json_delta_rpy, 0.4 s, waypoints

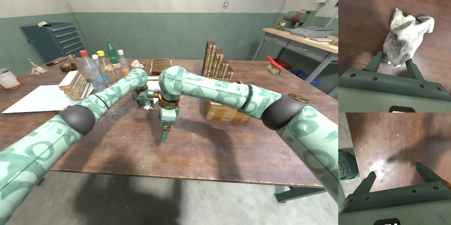R 492 51 891, -4 20 -98, 98 18 0, 110. L 708 169 815, 21 -1 -98, 0 -100 1, 64. Camera 198 4 1258, 72 4 -70, 6 -100 0

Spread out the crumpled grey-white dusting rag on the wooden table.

{"right": {"position": {"x": 2.2, "y": 1.0, "z": -1.2}, "rotation": {"roll": 0.0, "pitch": 0.2, "yaw": 0.0}}, "left": {"position": {"x": 2.7, "y": 0.6, "z": -11.6}, "rotation": {"roll": -0.4, "pitch": 0.3, "yaw": -0.5}}}
